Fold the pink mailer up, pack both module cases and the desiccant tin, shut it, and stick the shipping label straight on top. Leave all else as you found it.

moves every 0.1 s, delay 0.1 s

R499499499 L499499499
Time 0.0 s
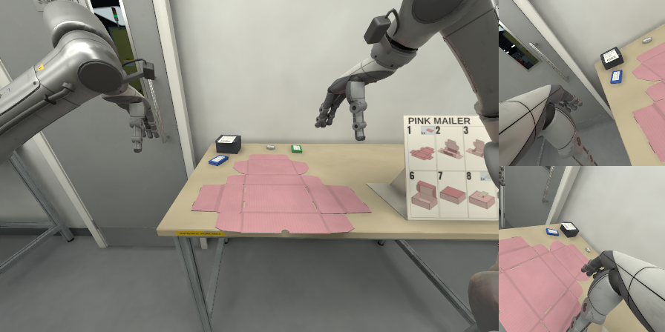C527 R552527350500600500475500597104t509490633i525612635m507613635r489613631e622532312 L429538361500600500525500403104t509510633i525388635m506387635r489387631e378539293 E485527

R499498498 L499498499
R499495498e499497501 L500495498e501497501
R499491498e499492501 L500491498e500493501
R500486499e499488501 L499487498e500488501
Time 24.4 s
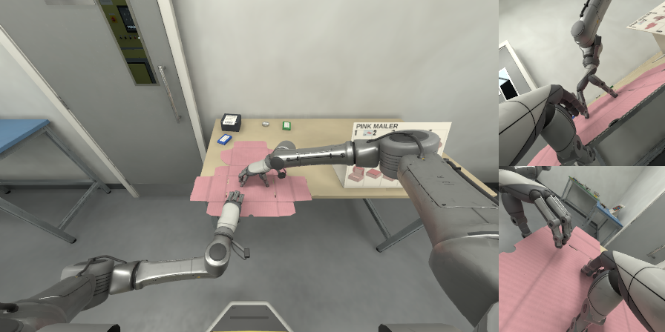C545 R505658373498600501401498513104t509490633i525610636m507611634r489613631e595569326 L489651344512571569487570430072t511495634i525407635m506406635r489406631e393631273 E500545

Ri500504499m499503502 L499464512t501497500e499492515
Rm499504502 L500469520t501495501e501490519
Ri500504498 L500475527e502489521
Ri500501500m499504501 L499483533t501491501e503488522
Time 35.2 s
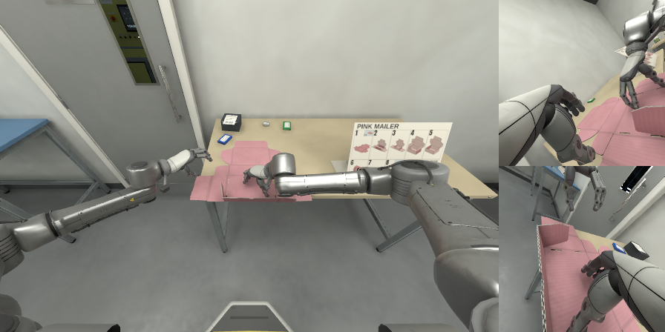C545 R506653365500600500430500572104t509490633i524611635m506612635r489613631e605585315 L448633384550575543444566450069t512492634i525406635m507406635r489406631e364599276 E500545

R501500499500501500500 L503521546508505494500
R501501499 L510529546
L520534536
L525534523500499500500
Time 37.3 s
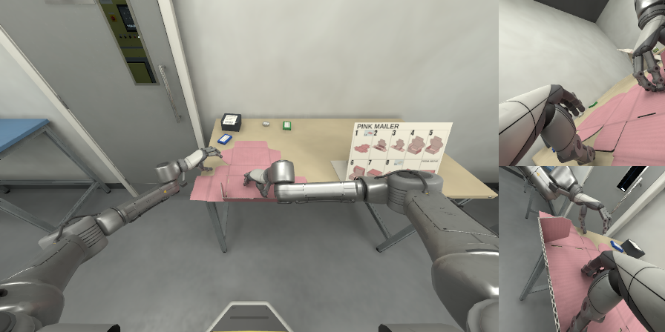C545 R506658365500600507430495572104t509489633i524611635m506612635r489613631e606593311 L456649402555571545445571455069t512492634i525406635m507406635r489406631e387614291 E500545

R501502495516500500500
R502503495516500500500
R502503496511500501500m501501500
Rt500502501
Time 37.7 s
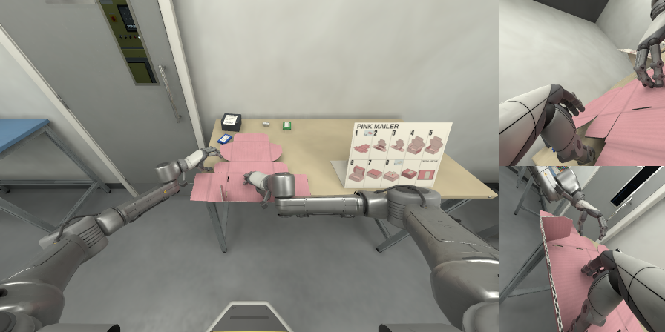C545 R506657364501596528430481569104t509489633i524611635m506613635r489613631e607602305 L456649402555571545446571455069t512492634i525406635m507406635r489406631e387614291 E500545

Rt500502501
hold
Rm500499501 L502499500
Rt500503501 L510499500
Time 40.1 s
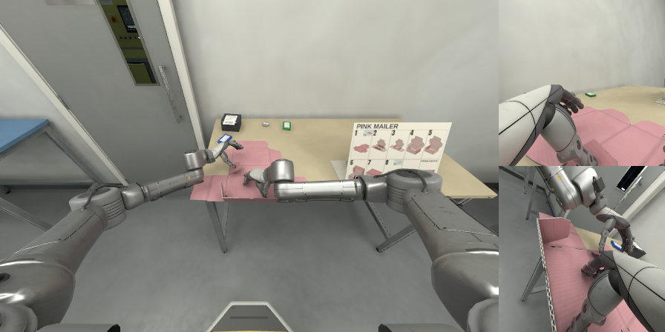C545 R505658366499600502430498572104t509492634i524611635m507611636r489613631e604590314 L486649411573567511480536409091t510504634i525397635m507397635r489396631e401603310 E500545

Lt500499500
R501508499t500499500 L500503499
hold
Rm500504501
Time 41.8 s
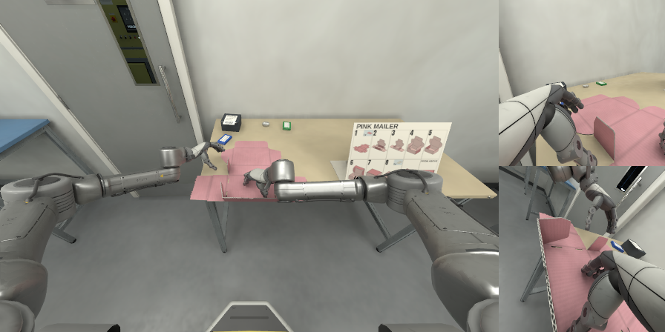C545 R506658366499600502430497572104t509491632i524611635m506612635r489613631e605590314 L459641398556582511478528407089t510502634i525397635m507396635r489396631e375581303 E500545

L493502450498498520500e481454496
Rm500507500 L497502448497498520500e488452501
L497502447497498519500e494456504
L499505446497498520500e498468504
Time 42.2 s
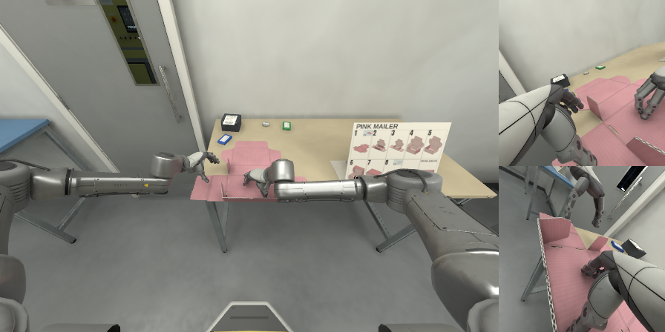C545 R505657366499600502430498572104t509492633i524611635m507612635r489613631e604590314 L455642374528595511475518405089t510502634i525397635m507396635r489396631e367564301 E500545

L501508446497499519500t500498500i500502500m500502500r500501500e504480507
Rm499507500 L506512446497499519500t500496500i500503500m500501500r500502500e510491512
L511514449498499517500t500489501i499506501m500503500e515499517
L521512465498499511500t500499500i499500500m500501500
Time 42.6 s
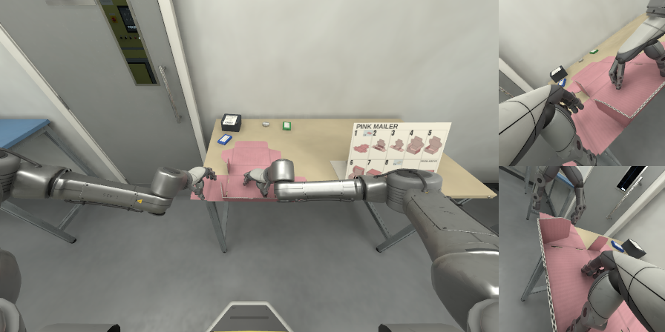C545 R506658366499600502430498571104t509492633i524611635m506613635r489613631e604590314 L457648354505599510475511404079t511495634i525401636m507399635r489398631e370561304 E500545

L529508483499499505500t500503500i500499500
L535504494499497502500
L535501496499495501500t500499500i500501500m500502500r500501500
Rm500505500 L528500497499495501500t500498500i500501500m500501500r500504500e528509521
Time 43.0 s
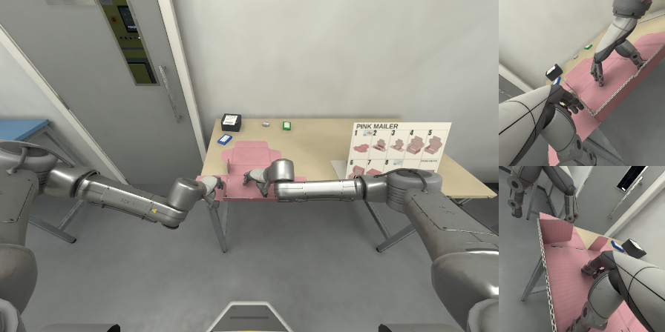C545 R506658366499600502430498571104t509492633i524611635m506614635r489613631e604590314 L468649351502600509478509403083t511498634i525400636m507399635r489398631e380567312 E500545

L520499499500497500500t500489500i500506500m500503500r500506500e520506514
L515499500t501479500i500512501m500507500r500506500e514502510
L512499500t501477498i500514500m500509499r500505500e512504507
Rm500504501 L509499501t501474496i500517499m500512499r500507500e509501506
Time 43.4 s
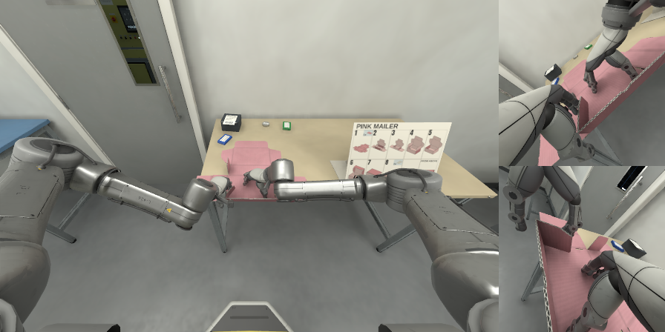C545 R506658366499600502430498572104t509492633i524611635m506614635r489613631e604590314 L475649350502600509481509402054t514479634i524411636m507407635r489405631e387568317 E500545

L507500501t501479495i500517497m500514499r500509500
L505499502t500487496i500514497m500513499r500510500
Rm500503501 L504499503t498512502i501497500m500499501r500501500
L504499504m500497501r500501500
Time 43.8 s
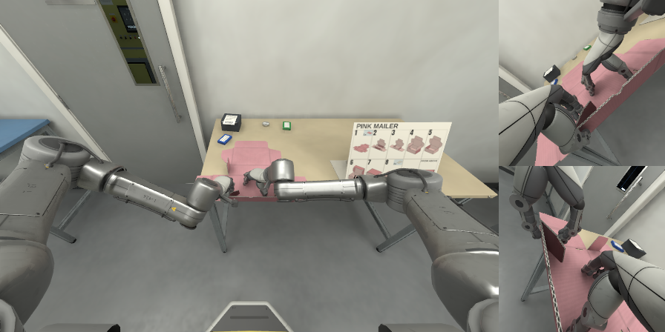C545 R505657366499600502430498572104t509492633i524611635m507614635r489613631e604590314 L477648351502600509481509402027t516466631i524426634m507420634r489415631e389568318 E500545

L504499503m500501501r500503500
L503499502i500498501r500507500
L502500502i500499500m500505500r500506500
L502500502i500499500m500505500r500507500
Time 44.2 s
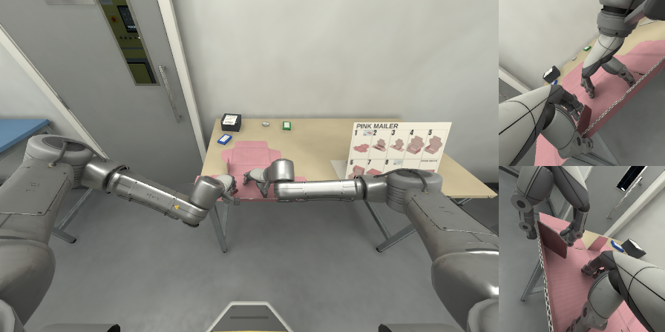C545 R505657366499600502430498572104t509492633i524611635m507614635r489613631e604590314 L479648352502600509481509402042t514478634i525419635m507421635r489420631e390568319 E500545

Rm499502500 Li500499500m500506500r500506500
L501499502t500501500m500508500r500508500
L501499502r500506500
L502499502m500506500r500506500
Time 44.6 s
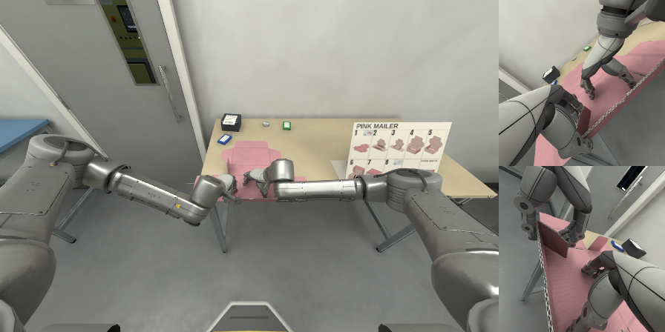C545 R505657366499600502430498572104t509492633i524611635m506614635r489613631e604590314 L479648353502600509481509402040t514479634i525417635m507430635r489429632e390568320 E500545

L502500502m500505500r500506500
Rm500501501 Lm500505500r500506500
Lt500498500m499500500r500498500
Lt501489499i500505500m500501499
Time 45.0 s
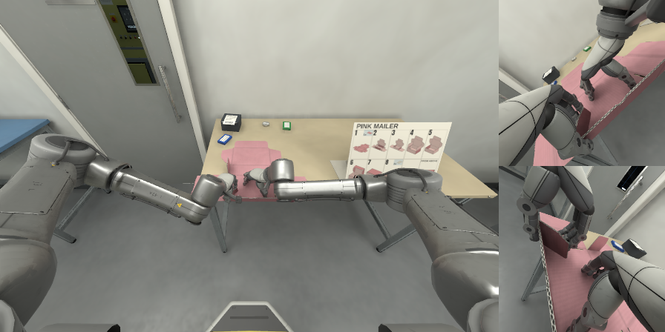C545 R505657366499600502430498572104t509492633i524611635m506614635r489613631e604589314 L480648354502600509481509402038t514480634i525417635m507435635r489434632e391568320 E500545

Lt501483497i499508499m500502498
Rm500501502 Lt501486498i499508499
Rm500500502 Lt500488498i500509499m500505500r500502500
Lt499491498i500508499m500505500r500504500
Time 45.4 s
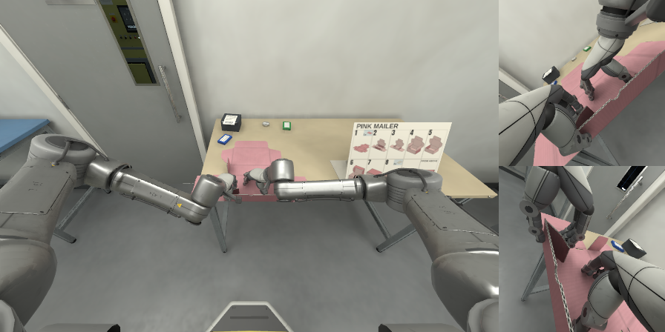C545 R505657366499600502430498572104t509492633i524611635m506613635r489613631e604590314 L480648354502600509481509402018t516467633i524427634m507439634r489432632e391568320 E500545

Lt499490498i500507499
Lt499488496i500506498m500503498
Lt499485495i500505498m500504498
L500499500t499485494i499505498m499505498
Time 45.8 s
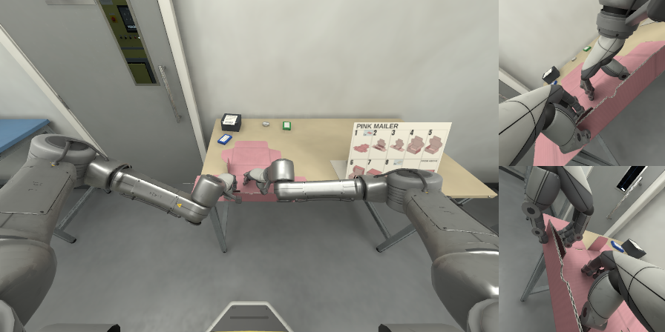C545 R505657366499600502430497572104t509492633i524611635m506613635r489613631e604590314 L480648354502600509481509402008t517461631i524433633m507441633r489434632e391568320 E500545

Lt498485495i499505499m499506498
Lt497487495i499505499m499506497
Rm500500501 Lt498484494i500507498m500509496
Lt497487496i500507499m500511497r500504500
L498500500t495493498i500503500m500507499r500506500
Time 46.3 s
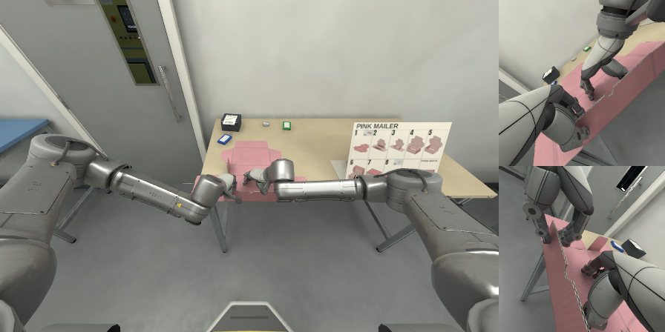C545 R505657366499600502430498572104t509492633i524611635m507613635r489613631e604590314 L480648354502600509481509402003t517459631i524437633m506443634r489435632e391568320 E500545

L496500500t497496499i500501500m500504499r500503500
L494501500t500498499i500500499m500500499r500497500
L493501500t501497499i500501499r500497500
Rm499499501 L493501500r500498500
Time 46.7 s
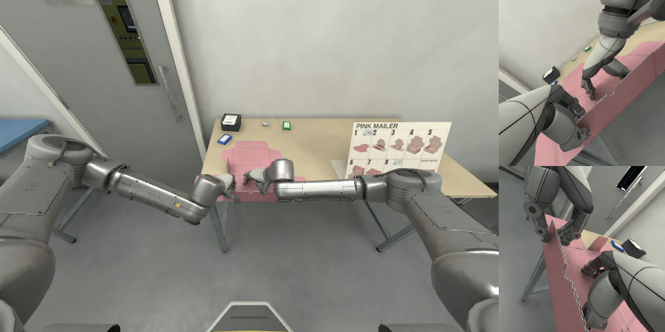C545 R505657366499600502430498572104t509492633i524611635m507614635r489613631e604590314 L478648354502600509481509402004t517460632i524437632m506443634r489436632e389568319 E500545

L493501500t500498499i499500500m500500499r500499500
Rm499499501 L490501501500502500500r500498500
L487501501500504501500t500500499i500497500m500498499r500496500
Rm500498501 L486501501500505500500t500503499i501494500m500494500r500494500
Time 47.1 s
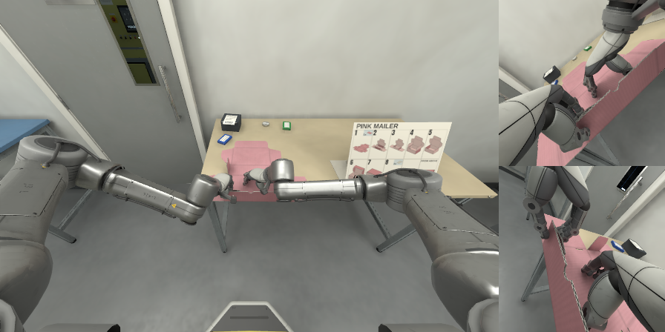C545 R505657366499600502430498571104t509492633i524611635m506613635r489613631e604590314 L474648354502600509478509403008t517461631i524434633m506441633r489433632e386567317 E500545

L484501500500505500500t500502499i501496500m500496500r500497500e486492491
L480501500500507500500t499505501i500494501m500494501r500495500e481487488
R502499498 L477500500500509500500t499505501i500495501m500495501r500496500
R503480496 L474500499500510500500t498509502i500491501m500488501r500493500
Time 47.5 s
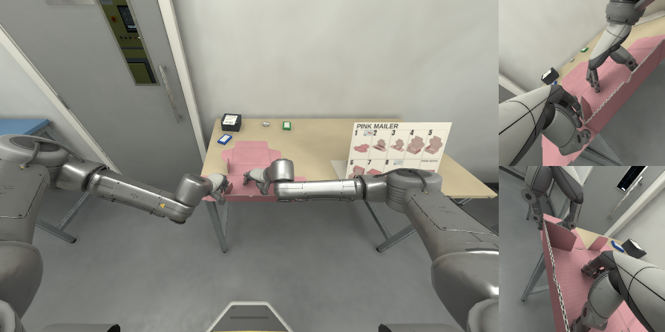C545 R506657365499600501430499572103t509493633i524611635m506613636r489613631e605589314 L466649354503600509467509406022t516467632i524426634m506434634r489427632e379563311 E500545

R504459496498500499500t500500501e508466509 L475492498500509500500t498512502i501489502m500486501r500491500
R507446493t499497500e513458508 L479472499t498513502i501487502m500485501r500490500
R516452488500498500500t500499500i500499500m500498499r500497500 L487456502500504500500t498513501i500488501m500487501r500490500
R532469482500497501500 L497455506499507500500t498512500i500488500m500488500r500490500
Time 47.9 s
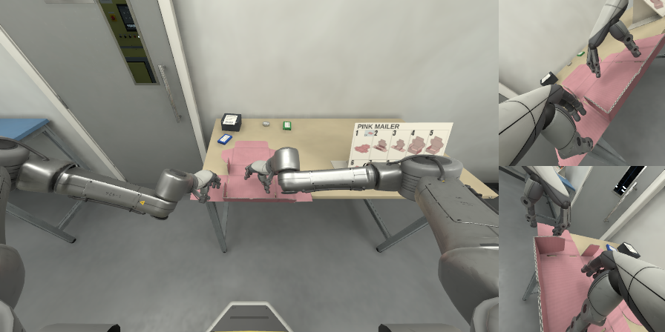C545 R511638362500600501429499571101t509492633i524608636m506610636r489611631e611576315 L459637354504600509459509409055t513483634i525410636m506415635r489414632e371553304 E500545

R545484479500496501500t501503500 L506465509499512501500t500501500i500500499m500501500r500501500
R551494476501495502500i501501499m500497500r500497500 L515480512499515501500t500501500i500500499m500501500r500500499e510473509
R550497476501495502500t501505500i501502499m500495500r500495500 L520493513499517502500t500503500i500497500m500497500r500497500
R550498475501495502500 L522498513499519502500t499508500i500491501m500491500r500491500
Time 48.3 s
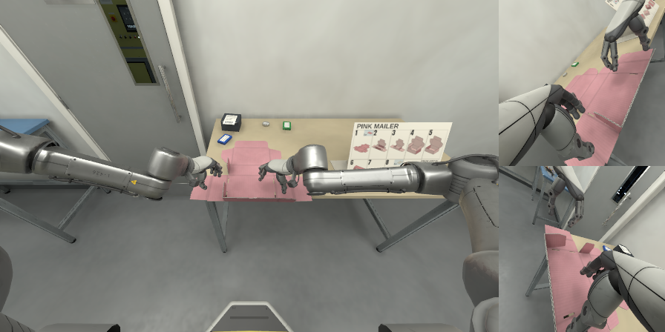C545 R529636353497600503425496566092t510497634i525603637m506606635r489606631e628569302 L465630359503600506440507420063t512488634i525406635m506411635r489410632e373541306 E500545

R550498475501495501500t501505500i500501498m500495500r500495500 L522500512499519501500t500502500i500498500m500497500r500498500
R550497474501495501500i500498498 L521499512499519501500t500503500i500498500m500497500r500498500
R549498474500495501500t500508501i500503499 L521499512499519501500t499504500i500496500m500496500r500496500
R549500474500496502500t500502500i500504499 L522499512499519501500t499508500i500491500m500492500r500492500
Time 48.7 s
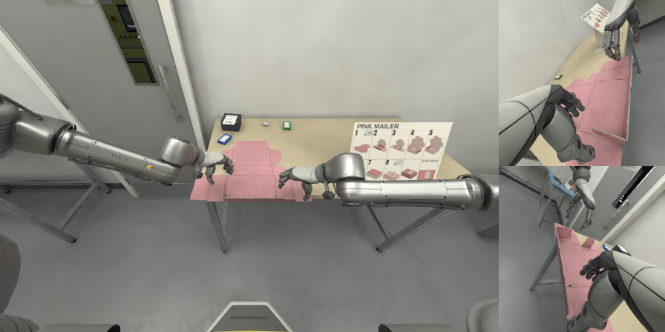C545 R549635343495600504421493560084t511503634i525606636m506602635r489603631e642560284 L473630364503600504420504440074t511493634i525400636m506405635r489405632e383535314 E500545

R543506474501499502500t500501500i500499499m500496500r500497500 L522500512499518501500t500503500i500497500m500497500r500497500
R531520471500507501500 L521499513499518501500t499504500i500497500m500497500r500496500
R514534473500512500500i500496500 L521499513499519501500t499504500i500496500m500496500r500495500
R497543481500511500500t500504500r500499500e499547489 L521500513499519501500t499508500i500493500m500492500r500492500
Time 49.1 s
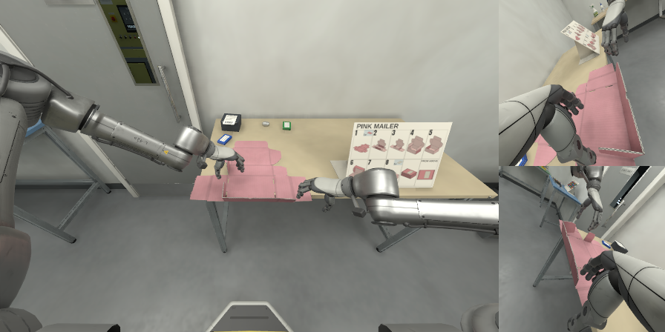C545 R560642334494600505426492566081t511503634i525602635m506599635r489600631e649561268 L481631369502600502408503460084t511498634i525395636m506401636r489400632e399526322 E500545

R488540490500507500500t500501500i500497500m500501500e494546499 L522502512499518501500t499504500i500497500m500496500r500496500
R489523496i500497500m500501500 L522508512499518502500t499504500i500496500m500495500r500496500
Rt500498500 L522518509500516501500t499506500i500494498m500493500r500494500
L519534503500511501500t499507499i500492497m500492500r500492500
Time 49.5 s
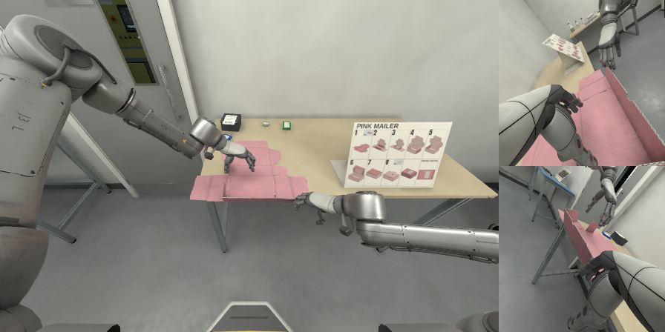C545 R556653331494600506430492571079t511504634i525599635m506599635r489600631e647573267 L492636374500600500401500486102t509508634i525388635m506391636r489391632e420523329 E500545

L514545497500505500500
L510548495i500496498
Rm500499500 L506543496i500499499
L503534497
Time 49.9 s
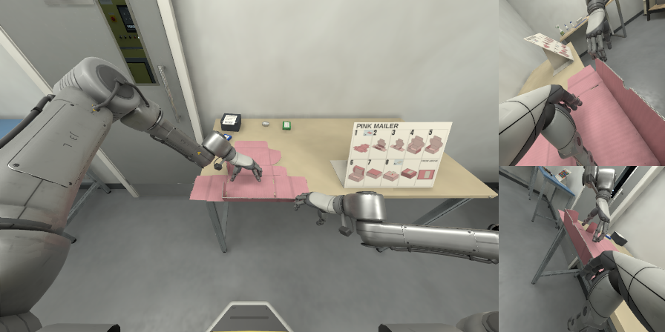C545 R557653331494600506430492571079t511503634i525598635m506599635r489600631e647573267 L496653373500600499401500489104t509510633i525388635m506388636r489387632e425539333 E500545

L500522498i500499500
L500510498
hold
Lm500499501
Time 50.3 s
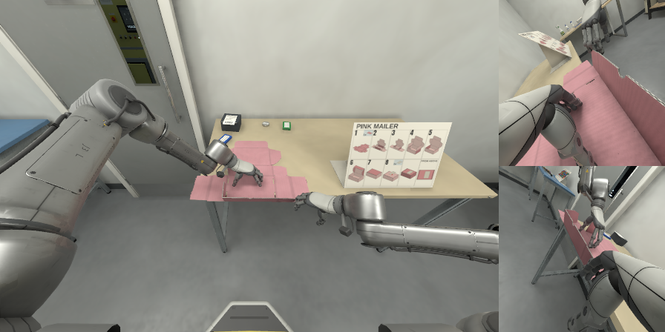C545 R557653332494600506430492571079t511503634i525598635m506598635r489600631e647573267 L497657374502600501401502489104t509510633i525387635m506388635r489387632e424545334 E500545

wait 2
Lm500498501
hold
R498499500 Lt500499500
hold
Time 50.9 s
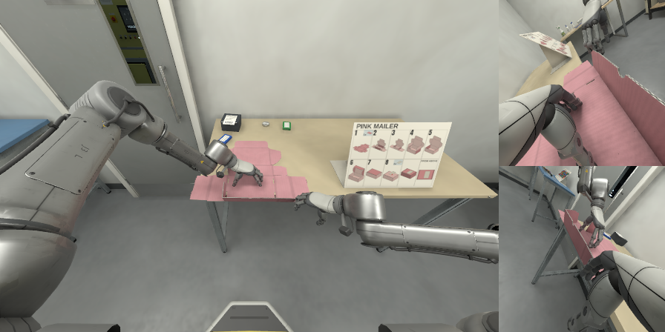C545 R557653332494600506430492571079t511503634i525598635m506598635r489600631e647573268 L497657374502600501401502489104t509511633i525387635m507388635r489387632e423546334 E500545

Lm500497501
hold
R499499500
R496495509500501500500
R491490520500504500500 Lm500497501
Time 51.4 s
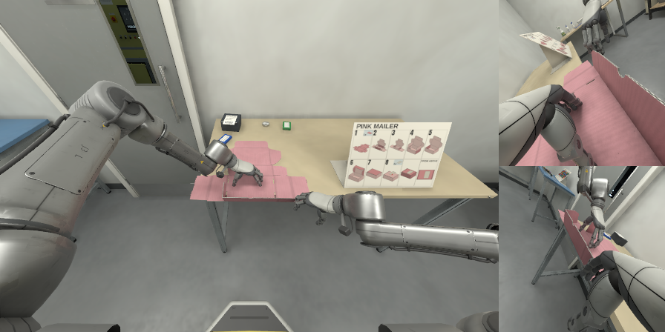C545 R556653332494600506430492571079t511503634i525598635m506598635r489600631e647574269 L497657374502600501401502489104t509511633i525387635m507388635r489387632e423546334 E500545

R489489529500510500500 Lt500499500m500496501
R488492532500516500500t500499500i500501500m500502500r500501500
R485496528500519500500t499497500i500504500m500506500r500503500 Lt500499500
R479499522501521500500i500503500m500507500 Lt500498500
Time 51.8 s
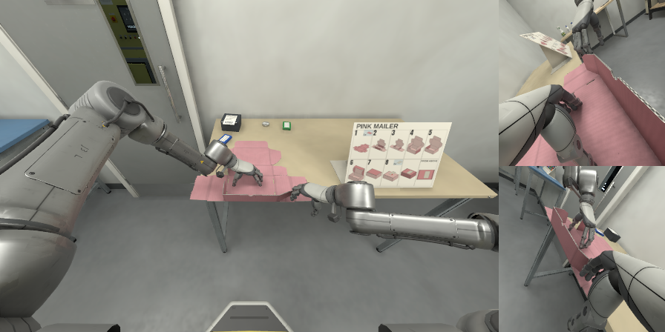C545 R552650344494600506442492581079t511503634i525599635m507598635r489600631e642580277 L497657374503600501401503489104t509510633i525387635m507388636r489387632e423546334 E500545

R473500514501521499500
R469500508501521499500m500503500e469539524 Lt500498500
R466500504501519499500e465536526 Lt500497500m499495500
R465500501501517499500i501500500m500499500r500499500 Lt500497501
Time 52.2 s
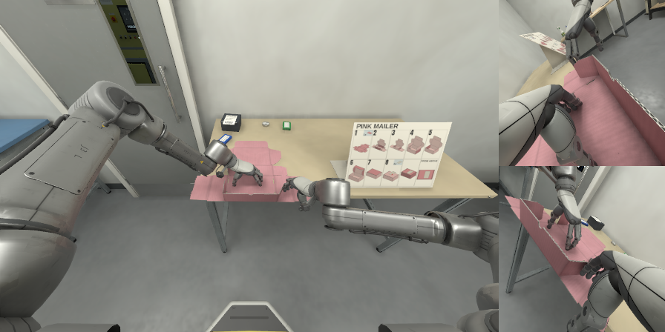C545 R540650349497600508471492595086t510500634i524601636m507604635r489602631e630595285 L497657374503600501401503489104t509508632i525387635m507388636r489387632e423546333 E500545

R467499499500513500500t500503500i501498500m500495500r500497500 Lt500497501
R471499499500509500500t501504500i500497500 Lm499495500
R477499499t501504500i500496500m500495500r500495500 Lt499500501i500502501m499499501
R482500499t501505500i500496500m500495500r500495500 Lt500493503i500506502m500502501
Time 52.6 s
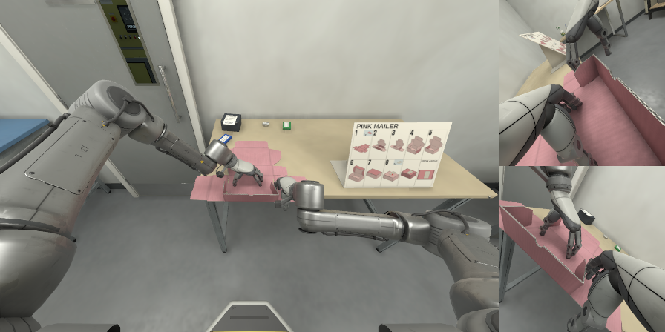C545 R529649349498600508484492598079t511503634i524598636m506600635r489600631e618605292 L497657374502600501401502489103t509507633i525387635m507387635r489387632e424545334 E500545

R487500500500500499500t501504500i501496500m500495500r500495500 Lt499493502m500503500
R490499501t501505500i501495500m500495500r500495500 Lt499496501i500501500m500502500
R493499502t501507500i501501500m500493500r500495500 Lt499499500m500501500
R494499502t501505500r500495500 Lt499500500i500497499
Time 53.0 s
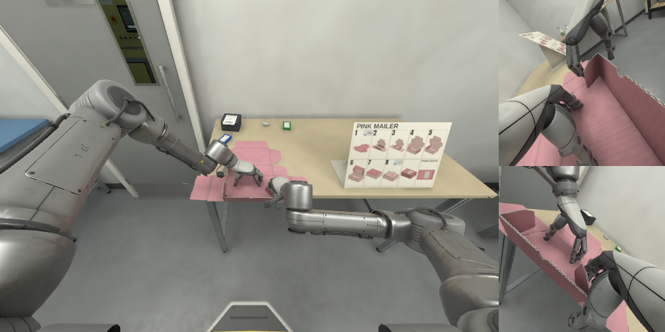C545 R524649350499600508485492599068t512509634i525592636m506593635r489593631e614607295 L497657374502600501401502489099t509506634i525393637m507388635r489387632e424545333 E500545

R495499502t501506500i500503500m500493500r500493500 Lt499500500m500500501
R496499502t501505500m500494500 Lt500501500i500496499
R496499502t501507500m500492500r500493500 Li500496499
R497499502t501508500r500494500e498497505 Lt500502500
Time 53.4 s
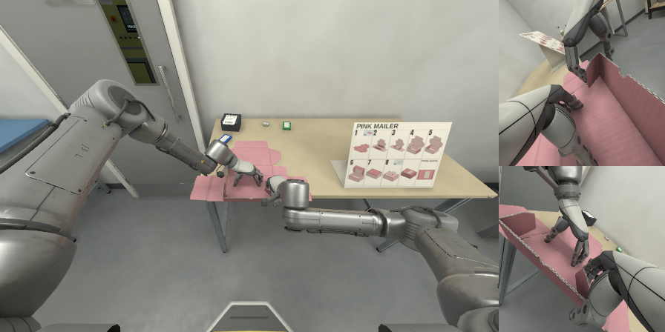C545 R523649351499600508485492598056t513517634i525596636m506583635r489584631e612607296 L497657374502600501401502489102t509507634i524390636m507388635r489387632e424545333 E500545

R497499502t502510500m500493500r500493500 Lm500500501
R498499502t501509500m500494500r500494500 Li500499500
R498499502t501509500m500492500r500493500 L498505498m500499501
R498499502t499496500r500492500
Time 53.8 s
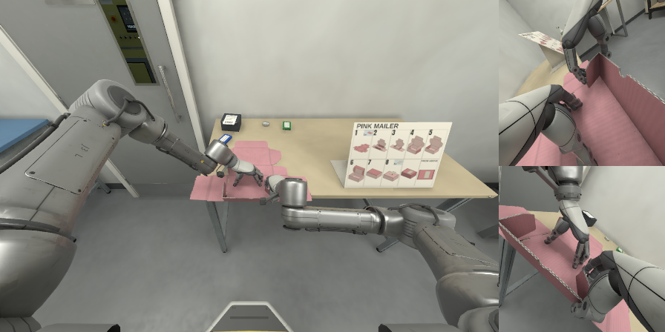C545 R522649352499600508485492598043t515527634i525596636m506575636r489575631e612606297 L497657374502600501401502489102t509507634i524390635m507388635r489387632e424545333 E500545

R497499502t499495500m500493500r500490500 Lt500502500
R497499502m500495500r500495500
Rm500498500r500495500
Rt501511498i500495500m500499499r500511500
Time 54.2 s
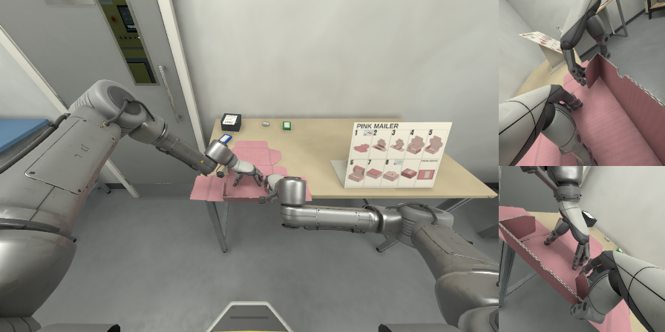C545 R521649353499600508485492598045t514521634i525596636m506568636r489567631e611606298 L497657374502600501401502489102t509508634i524390636m507388635r489387632e424545333 E500545

R500499500t502525494i499488500m500496498
Rt503533490i499482499m500492496
R501499500t501525492m500491496
R502499500t500518494i500488498m500485495r500499500
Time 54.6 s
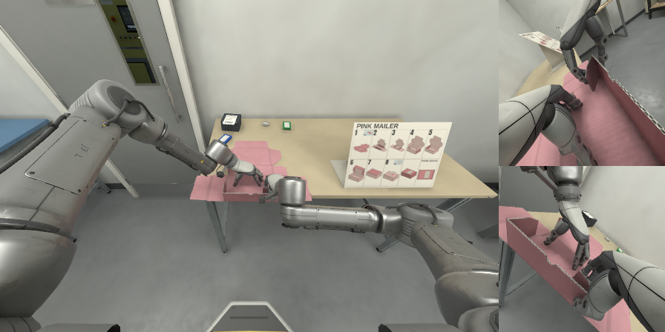C545 R521649353499600508485492598012t518543630i524578635m506564633r489578631e611606298 L497657374502600501401502489103t509508634i524390636m507388635r489387632e424545333 E500545

R504499501t498511497r500495500
R505499501t498507498i500497499m499492498r500494500
R506500501t499503499i500502501m499498499r500499500
R506500500t500502499i500502501m500499499r500502500 Lt499500500m500501501
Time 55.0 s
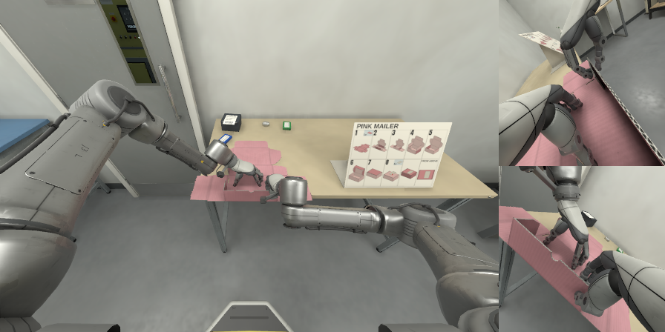C545 R523649353499600508484492598007t518544630i524573634m506560633r489573631e613606297 L497657374502600501401502489103t509507634i524390636m506386635r489387632e424545333 E500545

R509500500500499500500i500502501m500500499r500503500 Li500499500m500502501
R512500500500497500500m500499499
R514500501500496500500t500502499m500499499r500501500
R514500501500496500500i500501500r500501500
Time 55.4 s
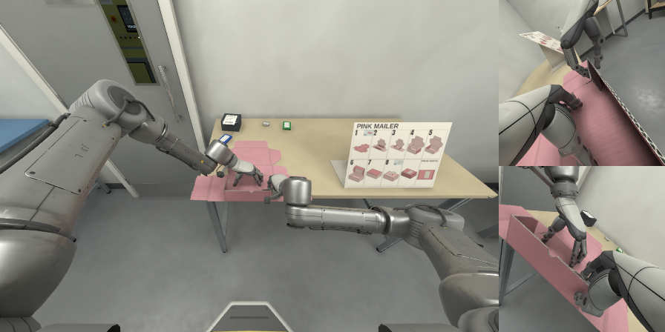C545 R527649353498600508481492598009t518543630i524575635m507562633r489576632e617604295 L497657374502600501401502489104t509508634i524389635m506387635r489387632e424545333 E500545

R517500500500494500500t500499499i500504500m500503499r500505500 Lm500501501
R522501499500492500500t500502499i500501500m500501500r500501500e524481488 Lt500501500
R526501498500490500500t500499499i500503499m500503500r500503500e528477485 Li500499500
R527499497500490500500t499492501i500506500m500507501r500505500e528476484
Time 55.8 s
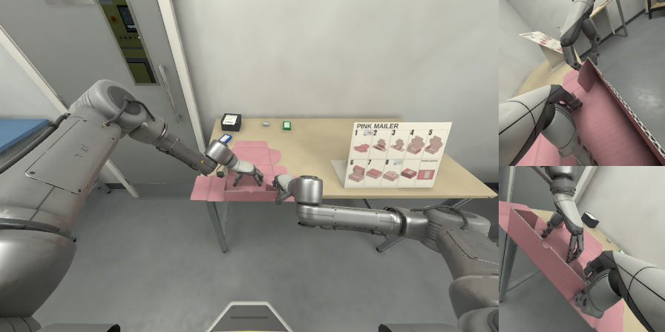C545 R533650353498600508473492596011t518543630i524578635m507563632r489579632e626598290 L497657374502600501401502489104t509508634i525389635m506387635r489387632e424546333 E500545

R526484497500493500500t497483504i500510501m500515502r500509500e527471487
R524467498501496501500t498489504i501501501m500509502r499500500e524464491 L498504498
R519464505504496502500t498490502i501501500m500508501r499500500e520469491 L498496496499496502500t500501500
R513473514509494503500t498491501i500504500m500507501r500503500 L497486494499491502500
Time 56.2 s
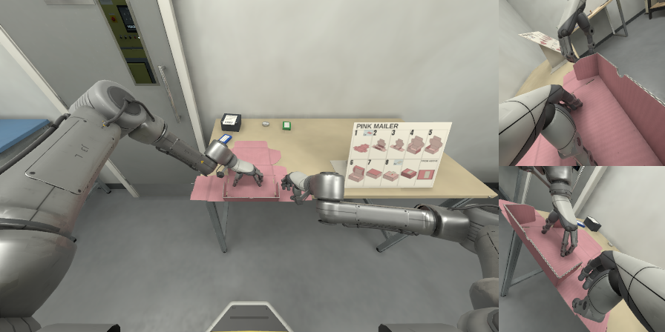C545 R544640353496599510463489592036t515528634i525584635m507576635r488583632e636585284 L496657373501600500401501487104t509509633i524389635m506387635r489387632e423545333 E500545

R508484521512493504500t498488501i500509500m500510501r500508500 L498485492499485502500
R505491524514492505500t498488500i500511500m500511500r500510500 L498490490500482501500t500501500
R504495525515491506500t498488500i500511500m500511500r500510500 L498498488500481500500
R503496526516491506500t500499500i500501500m500501500r500500499 L497499490500480500500
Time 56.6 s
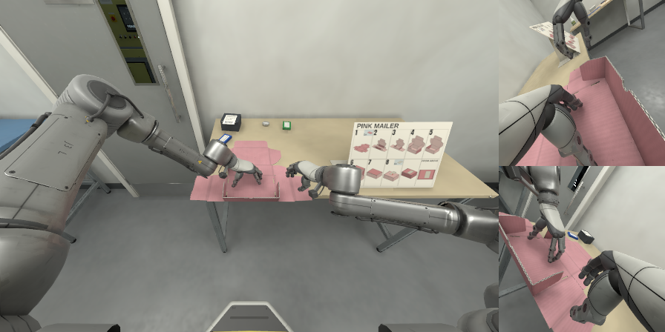C545 R547635361489596525456473585060t513515634i525595635m507587635r488593632e638585279 L496653370500600500405500467104t509510633i524389635m506388636r489387632e412546330 E500545

R503496526516491506500t500499500i501500500m500501500r500500499 L498499490500480500500
R504497526516491505500t500497500i500503500m500503500r500503500 L498499491501480500500i500498499
R504497527516491505500t499492500i500508500m500508500r500509500 L498499491501481500500
R503498528516491506500t499491500i500508500m500508500r500508500 L498499490500482500500e489520494
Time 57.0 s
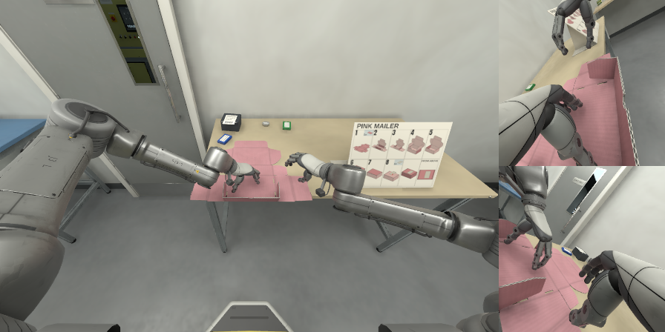C545 R548633375476586544447450569072t512509634i525601636m507593635r488598631e637593275 L495653367500600500421500439104t509510633i524391636m506388636r489387632e403557327 E500545

R503503533515491506500i500504500r500504500 L498499493500487499500e496513497
R502510539513493505500i499500500 L499500496
R499519543509496503500i500498500r500498500
R496526543i500497500
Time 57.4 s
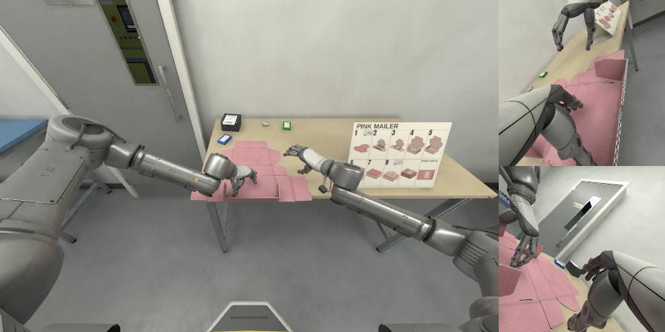C545 R549635389466576555444436554082t511503634i525604636m507598635r488602631e627607278 L495653365501600500428500430104t509510633i524392636m506388636r489387632e401561326 E500545

R492532536i500497500r500497500
R488535526i500497500
R489527514
R494511505i500498500
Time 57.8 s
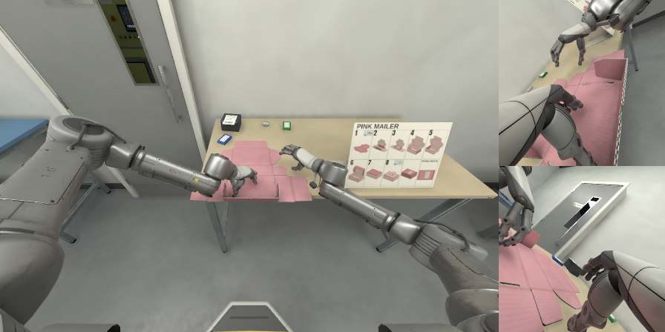C545 R545649402465575556444435552080t511503634i525600636m507598635r488599631e615615285 L495653365501600500428500431104t509510633i524392636m506388636r489387632e401561325 E500545

R498501500
R499499498500500500500
hold
hold
